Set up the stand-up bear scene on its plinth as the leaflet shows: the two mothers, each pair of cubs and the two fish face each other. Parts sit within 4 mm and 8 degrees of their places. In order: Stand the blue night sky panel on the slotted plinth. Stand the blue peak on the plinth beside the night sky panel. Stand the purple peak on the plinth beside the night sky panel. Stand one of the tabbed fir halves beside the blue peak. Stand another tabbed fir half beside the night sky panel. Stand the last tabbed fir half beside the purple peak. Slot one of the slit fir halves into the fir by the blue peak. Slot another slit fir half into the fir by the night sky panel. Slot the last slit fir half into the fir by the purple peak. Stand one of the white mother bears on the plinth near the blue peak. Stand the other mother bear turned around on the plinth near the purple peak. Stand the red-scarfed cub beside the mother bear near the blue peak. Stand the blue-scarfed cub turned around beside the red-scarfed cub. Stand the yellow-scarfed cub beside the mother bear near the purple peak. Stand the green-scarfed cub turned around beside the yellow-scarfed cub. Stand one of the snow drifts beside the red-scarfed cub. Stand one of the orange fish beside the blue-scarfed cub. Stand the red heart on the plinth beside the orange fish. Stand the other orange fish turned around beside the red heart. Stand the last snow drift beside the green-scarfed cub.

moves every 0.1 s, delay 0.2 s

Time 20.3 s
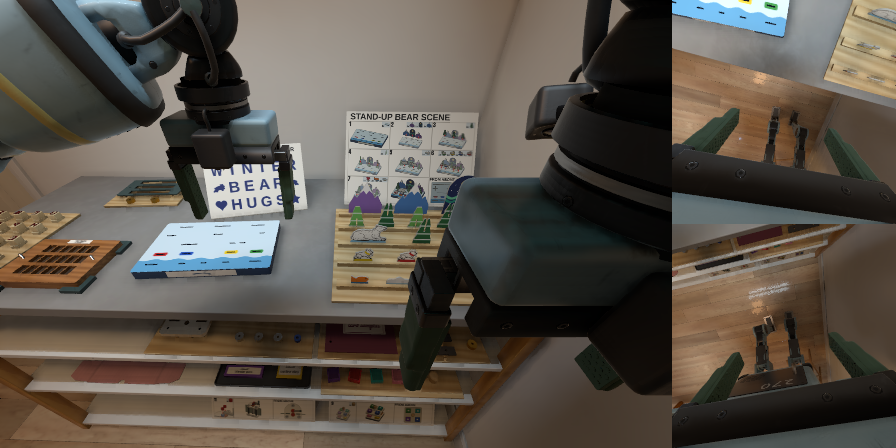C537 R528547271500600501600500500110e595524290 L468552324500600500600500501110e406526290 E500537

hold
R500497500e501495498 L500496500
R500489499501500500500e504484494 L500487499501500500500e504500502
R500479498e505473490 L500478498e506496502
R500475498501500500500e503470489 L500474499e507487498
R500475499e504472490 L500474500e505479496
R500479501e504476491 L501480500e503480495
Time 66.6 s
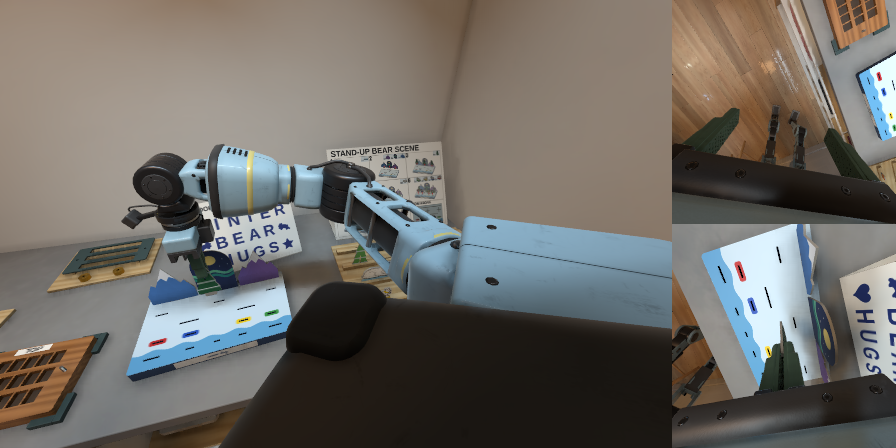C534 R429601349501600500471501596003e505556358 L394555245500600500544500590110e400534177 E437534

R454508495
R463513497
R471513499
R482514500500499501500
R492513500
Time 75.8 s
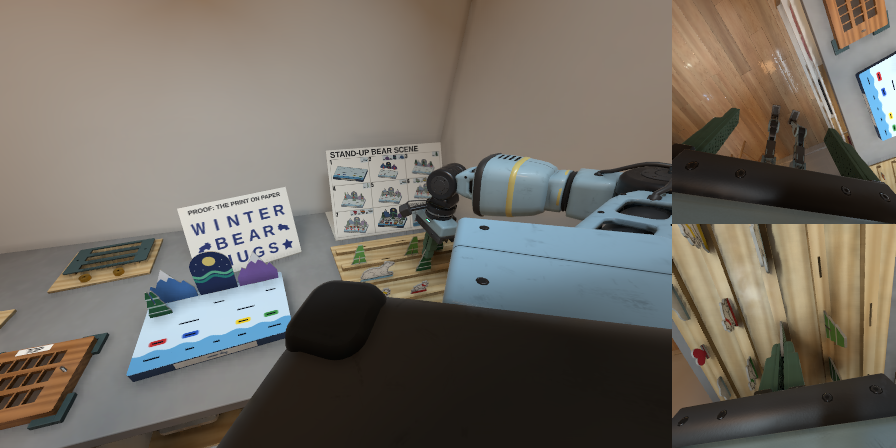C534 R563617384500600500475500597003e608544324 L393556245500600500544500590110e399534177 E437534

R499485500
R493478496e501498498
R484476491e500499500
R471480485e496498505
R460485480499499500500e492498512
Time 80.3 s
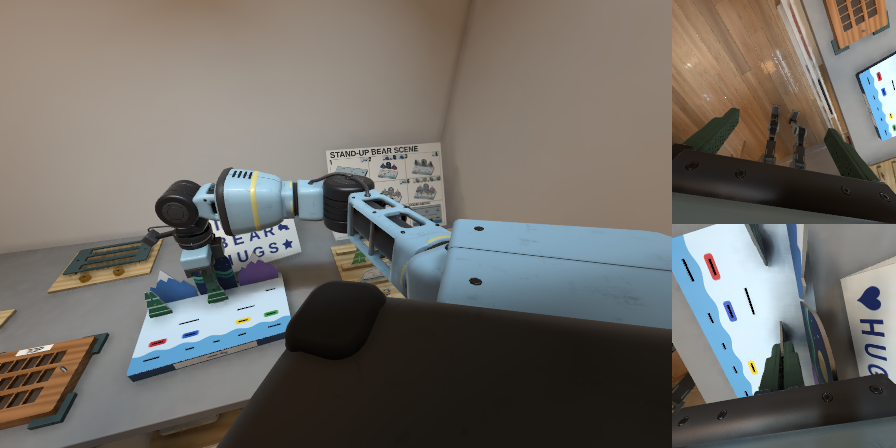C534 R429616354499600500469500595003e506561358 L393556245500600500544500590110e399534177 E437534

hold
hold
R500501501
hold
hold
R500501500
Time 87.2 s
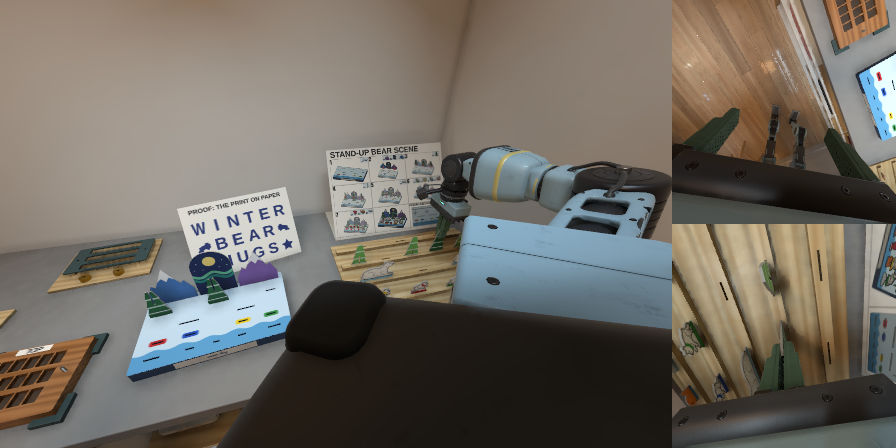C534 R579617406500600500476500597003e602548333 L393556245500600500544500590110e399534177 E437534

R499484499
R497476497
R492471494
R481471486
R469474479
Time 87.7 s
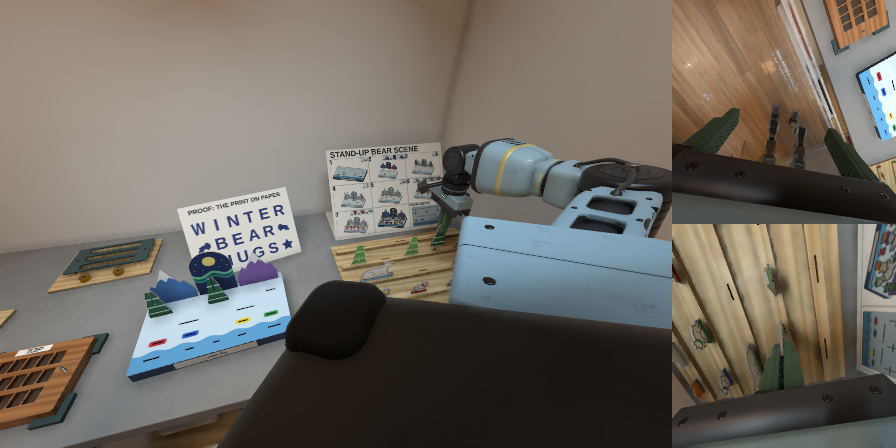C534 R578610405500600500476500597003e602546332 L393556245500600500544500590110e399534177 E437534

R462480475499499500500e502497497
R458485473e501500499
R456490474499499500500
R454493475
R453495475499499501500
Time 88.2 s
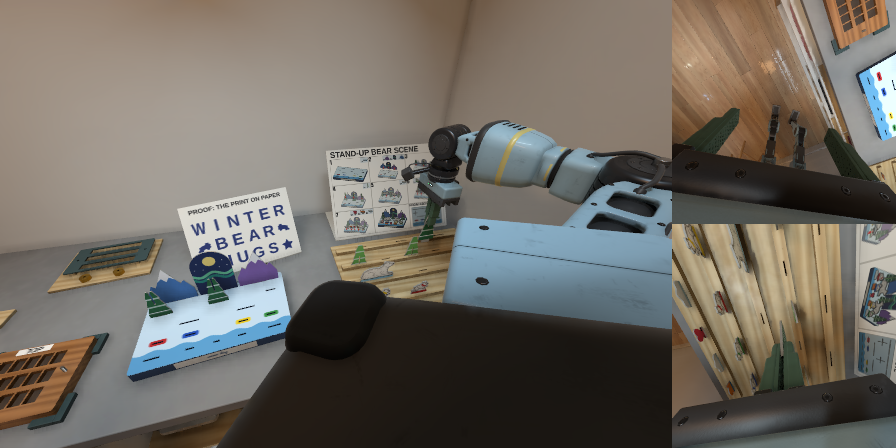C534 R561598394501600500475500597003e604543330 L393556245500600500544500590110e399534177 E437534

R453496477
R452498478500499500500e484504519
R451500479e480507523
R451501482500499500500
R451502483
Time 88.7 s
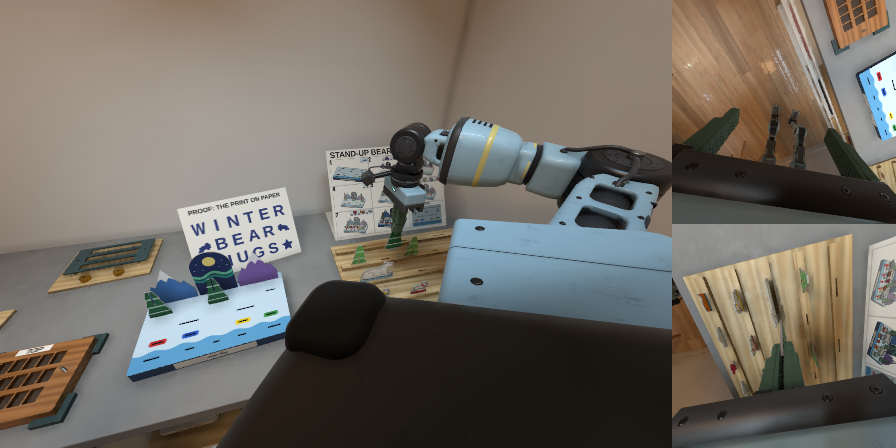C534 R538595382500600500474500597003e599543337 L393556245500600500544500590110e399534177 E437534

R451504484499499500500
R450503485
R450505487500499500500
R449506489500498500500
R449507490
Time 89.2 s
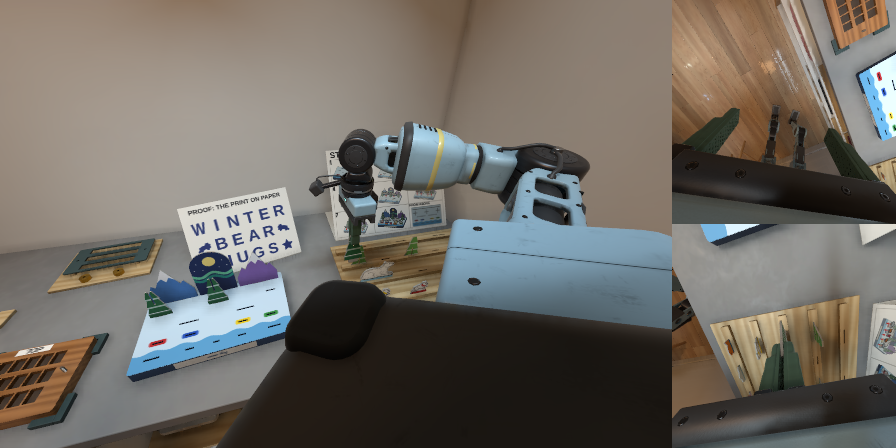C534 R511596372501600500472500596003e582546351 L393556245500600500544500590110e399534177 E437534

R449508491
R450509493
R451511494500499501500
R453512496e455508508
R458513497
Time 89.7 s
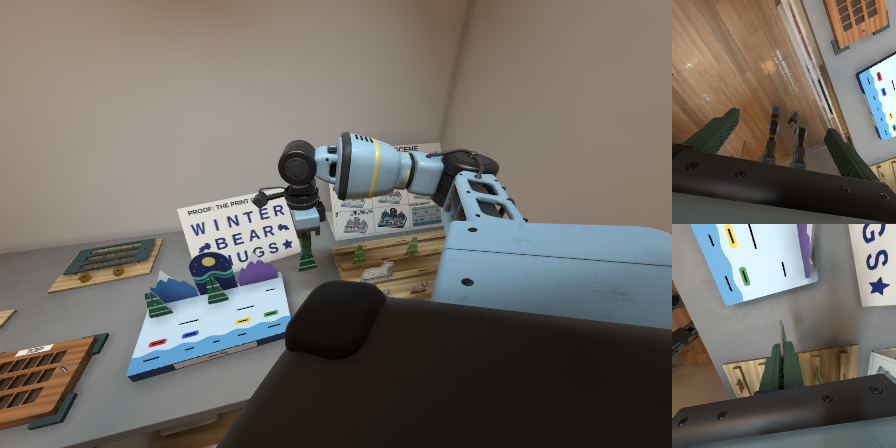C534 R480601366501600500471501596003e557552362 L393556245500600500544500590110e399534177 E437534

R466514498501499500500
R475516498
R486515500
R495513500500500501500
R499507500
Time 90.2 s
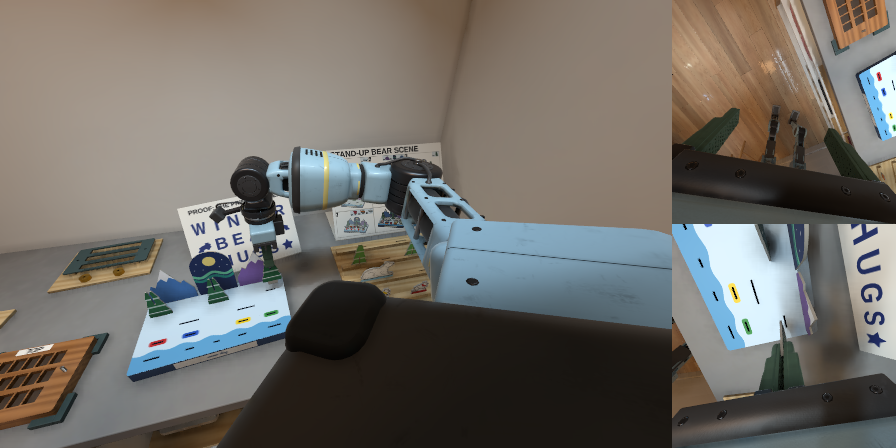C534 R460608364501600500469500595003e536557365 L393556245500600500544500590110e400534177 E437534

hold
R500500500
hold
hold
R500502501
R500505502
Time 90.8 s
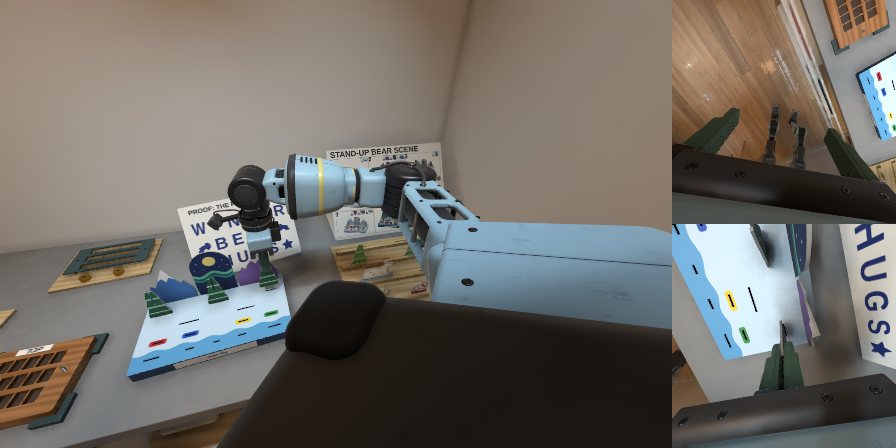C534 R458612364500600500469500595003e535558364 L393556245500600500544500590110e399534177 E437534

R500506501
R500506500
R500505500
R500505500
R500506500
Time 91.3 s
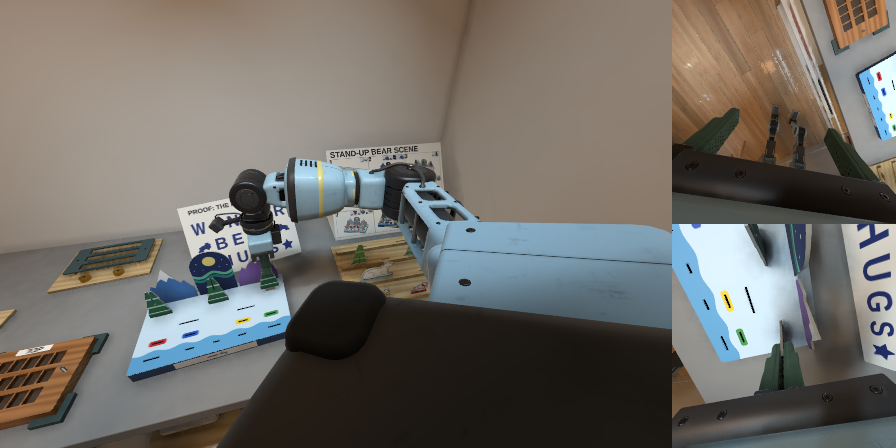C534 R458614364500600500469500595003e535559364 L393556245500600500544500590110e399534177 E437534

R500507500
R500505500
hold
hold
R499500501500500500500
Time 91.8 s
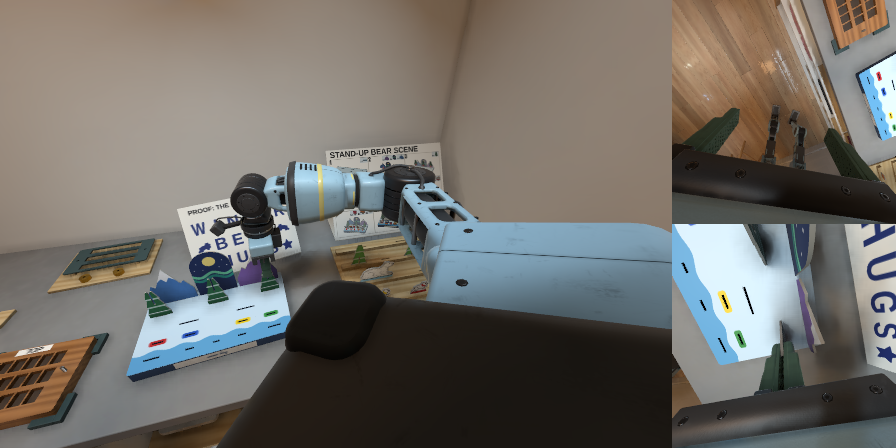C534 R458616364500600500469500595003e535560364 L393556245500600500544500590110e399534177 E437534

hold
hold
R500501500
R500500500500500500500
hold
hold
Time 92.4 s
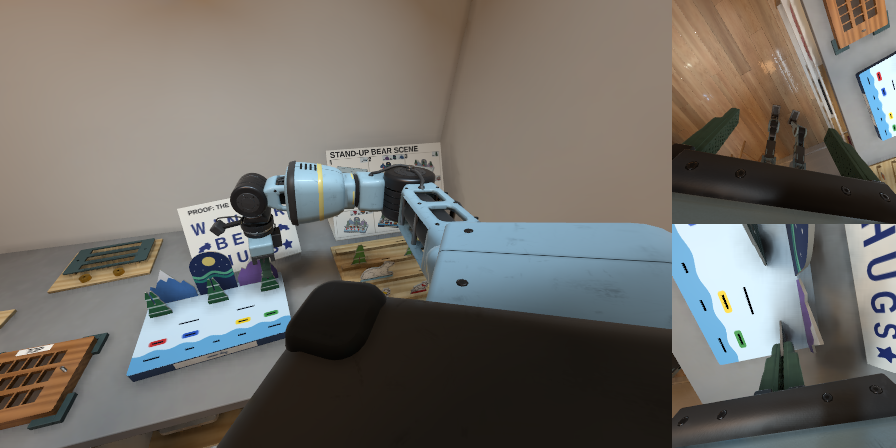C534 R458616364500600500469500595003e535560364 L393556245500600500544500590110e399534177 E437534

hold
hold
R500500500500500500517
hold
hold
hold
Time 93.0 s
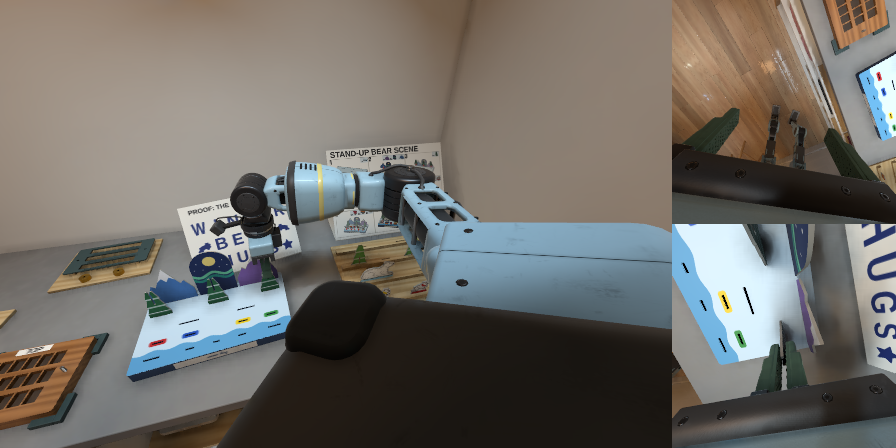C534 R458616364500600500469501595008e535560364 L393556245500600500544500590110e399534177 E437534

R500497500
R500491500
R500482500
R500472500
R505469502500506500500
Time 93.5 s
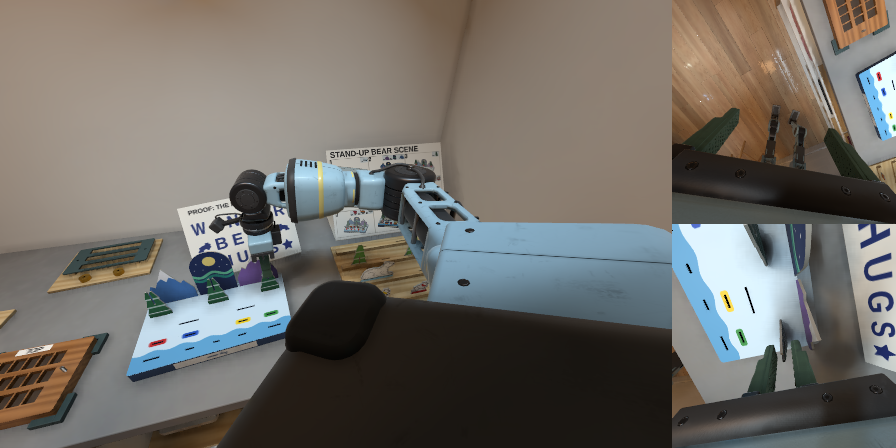C534 R458613364500600500469501595020e535559364 L393556245500600500544500590110e399534177 E437534

R513476505500520500500
R519485509500532500500
R522492510500536499500
R523496510499538499500
R523498510499538500500
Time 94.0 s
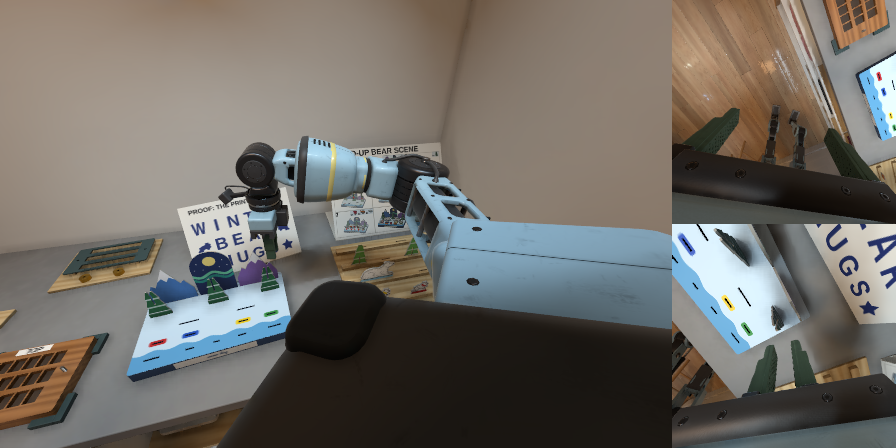C534 R463601367500600500496500600020e540555365 L393556245500600500544500590110e399534177 E437534

R524498510500539500500
R524498511500539500500
R523499511499538500500
R523500510499538499500
R523500510500539499500
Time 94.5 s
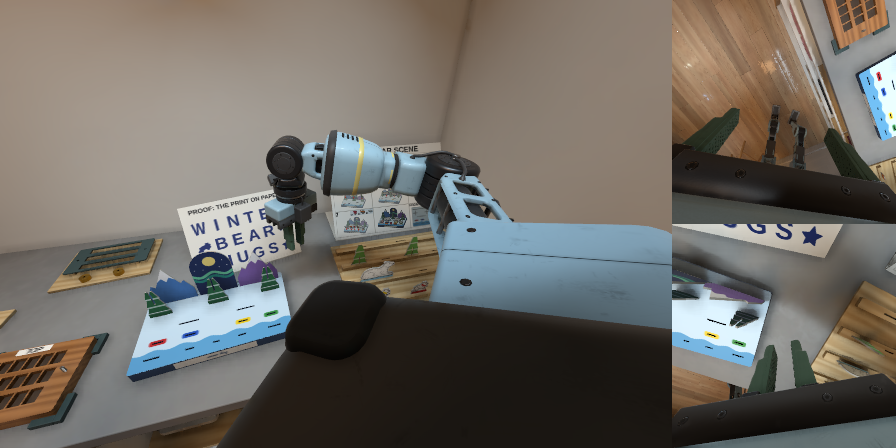C534 R477600373499600500569500572020e552554363 L393556245500600500544500590110e399534177 E437534

R523500510500539500500
R523501511500538500500
R524502511499538500500
R524502511499539500500
R523502510500539499500
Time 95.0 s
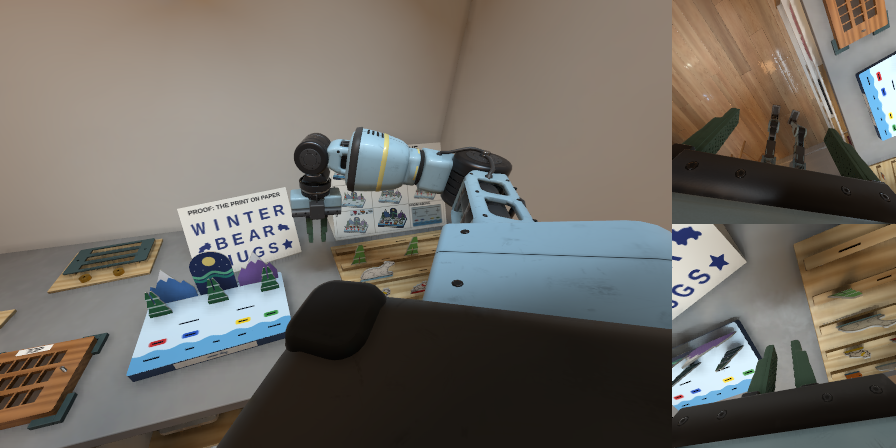C534 R490600379500600500600500507020e564551360 L393556245500600500544500590110e399534177 E437534

R523503510500538499500
R523504510500538500500e518497492
R524506510500538500500e517499492
R523507511500539500500
R522509511500538500500
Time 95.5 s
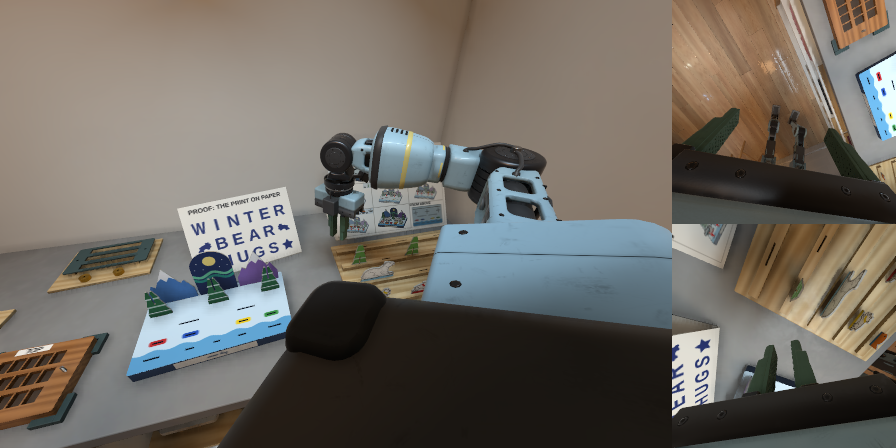C534 R503601384500600500579500438020e574547356 L394556245500600500544500590110e400534177 E437534

R522514509499536500500
R517515508500529500500
R510516505500516500500
R504513502500506500500
R501506501500502500500
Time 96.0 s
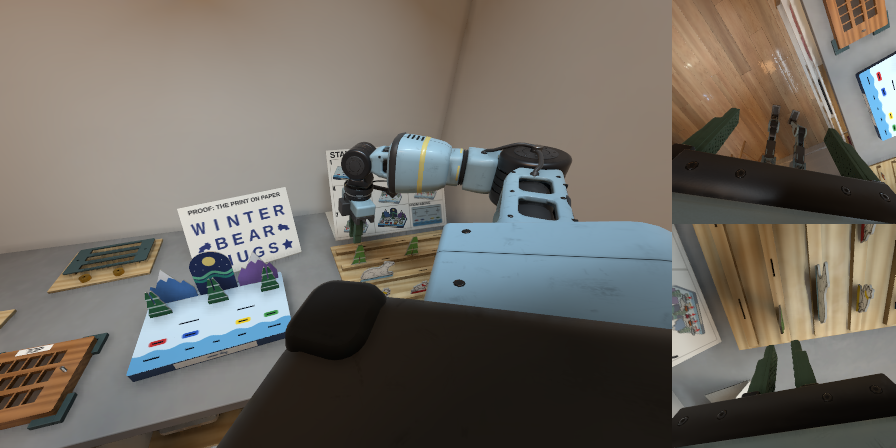C534 R514608390500600500527500404020e581546352 L393556245500600500544500590110e399534177 E437534

R500501500
hold
hold
R500511500
R499523499
R499525499
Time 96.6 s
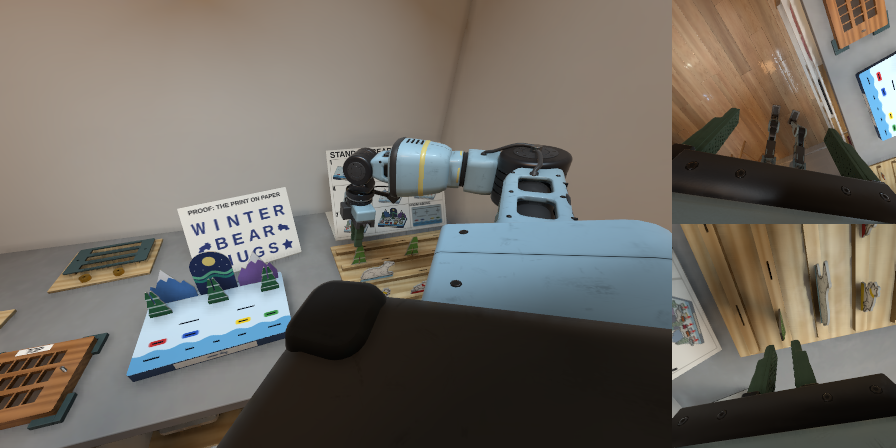C534 R514611390500600500524500403020e581546352 L393556245500600500544500590110e399534177 E437534

R500520500
R500512500
R500506500500499500480
hold
hold
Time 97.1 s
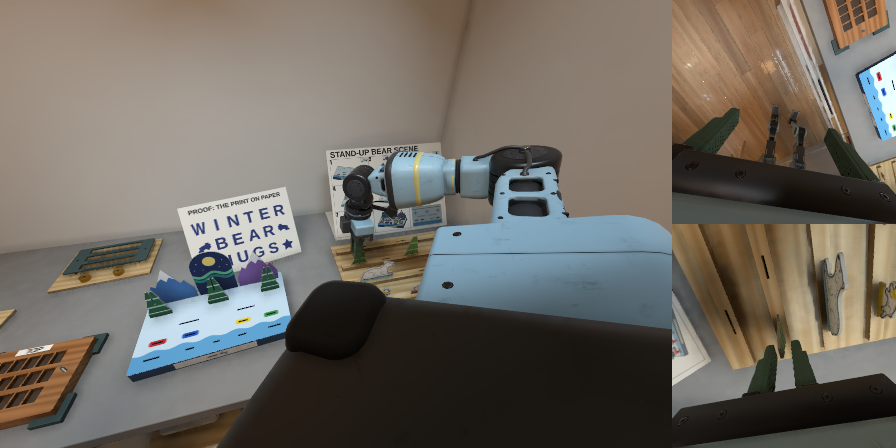C534 R514621389500600500524500403020e580547353 L393556245500600500544500590110e399534177 E437534

hold
R500498500
R500492500
R499485499
R494478494500498500500
